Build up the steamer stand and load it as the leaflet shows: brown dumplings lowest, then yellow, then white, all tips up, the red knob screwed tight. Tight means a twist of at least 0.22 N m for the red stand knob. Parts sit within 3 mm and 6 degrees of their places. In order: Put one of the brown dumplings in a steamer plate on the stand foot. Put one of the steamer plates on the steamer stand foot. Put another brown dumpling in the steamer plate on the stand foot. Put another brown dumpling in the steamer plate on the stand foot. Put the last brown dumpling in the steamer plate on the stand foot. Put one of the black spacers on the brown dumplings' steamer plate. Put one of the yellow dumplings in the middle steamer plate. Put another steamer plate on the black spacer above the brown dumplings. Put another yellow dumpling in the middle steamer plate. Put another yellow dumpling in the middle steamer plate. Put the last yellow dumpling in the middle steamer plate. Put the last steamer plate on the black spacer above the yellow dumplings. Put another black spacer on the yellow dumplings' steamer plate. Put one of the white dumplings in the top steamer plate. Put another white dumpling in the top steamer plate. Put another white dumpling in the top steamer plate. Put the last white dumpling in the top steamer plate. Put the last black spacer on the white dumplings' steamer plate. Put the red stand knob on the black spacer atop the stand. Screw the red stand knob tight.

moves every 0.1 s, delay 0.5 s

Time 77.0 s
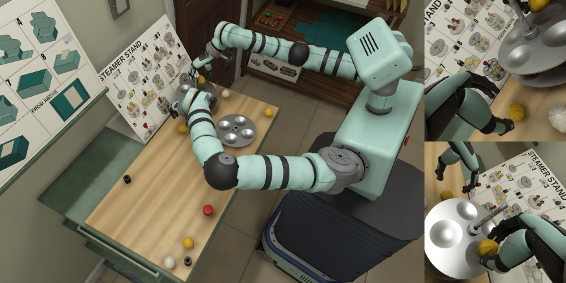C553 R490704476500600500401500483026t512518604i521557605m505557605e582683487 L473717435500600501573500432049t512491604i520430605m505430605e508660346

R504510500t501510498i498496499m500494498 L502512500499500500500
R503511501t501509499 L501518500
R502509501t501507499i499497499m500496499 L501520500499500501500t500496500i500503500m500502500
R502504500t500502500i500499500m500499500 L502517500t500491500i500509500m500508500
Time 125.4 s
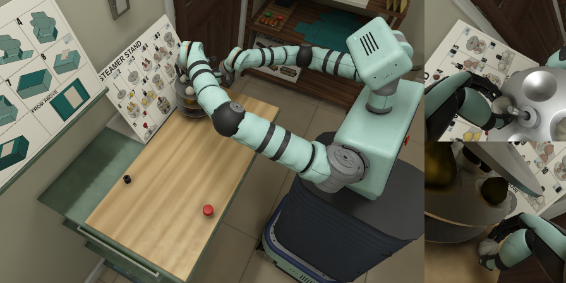C553 R502728488500600500412500547029t513518604i520560606m505560606e594695500 L475698470500600500553500415033t512483604i521438605m505438605e513652381

R506454507e499475505 L478501457
R502448503t500508498i499497499e495469499 L479503456
R497447496 L479505455
R489452487 L479506455
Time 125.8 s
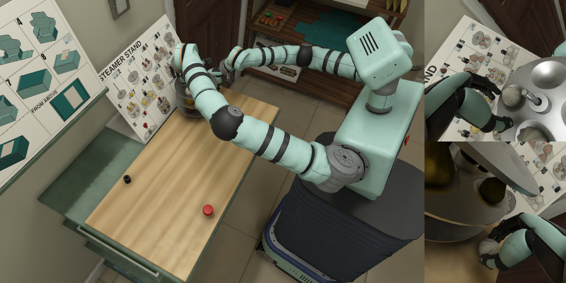C553 R503726489500600500412500547027t513519604i520558605m505559605e594695501 L470697465500600500553500415042t512488604i520433605m505433605e511653376

R482459479 L480507455
R478472473 L480508455
R478485472t500509498 L481508455
R484498478t500510498i500496499m499494498 L482508455499499501500
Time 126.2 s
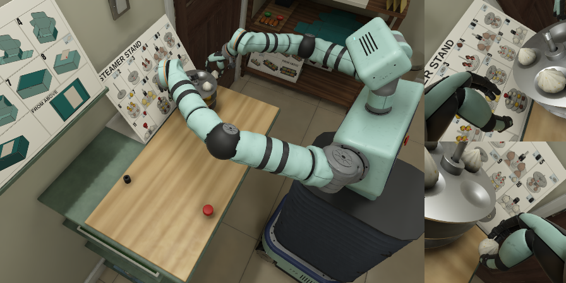C553 R504708491499600500412499547027t513519605i520558606m506559605e593684503 L459698446500600501553500415040t512487604i520434605m506434605e509654362

R491506487t500511498 L482509456e501508484
R497505495 L482510457e501507488
Rm500494498 L483510457
L483511456
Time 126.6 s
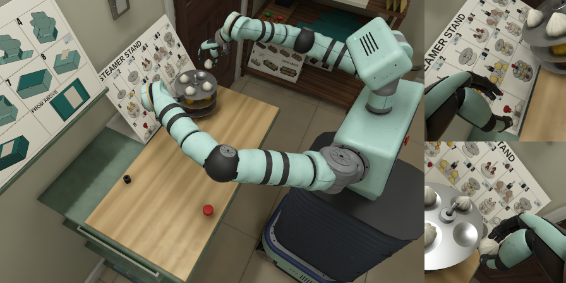C553 R496691483500600500412500547027t513519604i520558605m506559605e585672492 L450702426500600501553500415040t512487604i520434605m506434605e508658349

L483513456
L485514460
L487514466
L492512476
